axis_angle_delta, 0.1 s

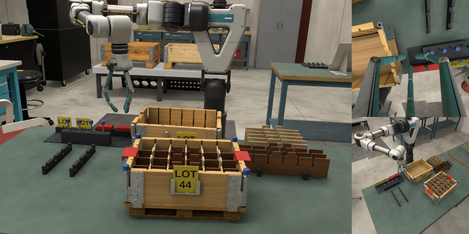R 378 -339 152, 0 2 -100, -64 -77 -1, 32, tips 0 -22 200, 20 11 199, -19 12 200. Base. Camera 1520 -5 507, -94 -11 -31, -13 99 2

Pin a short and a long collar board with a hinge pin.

position: -0.3 -4.3 -1.9; rotation: -0.02 0.00 -1.00 27.8; gripper: 3.2; thumb: 0.0 0.0 0.0; index: 0.0 0.0 0.0; middle: 0.0 0.0 0.0
base: 0.0 0.0 0.0
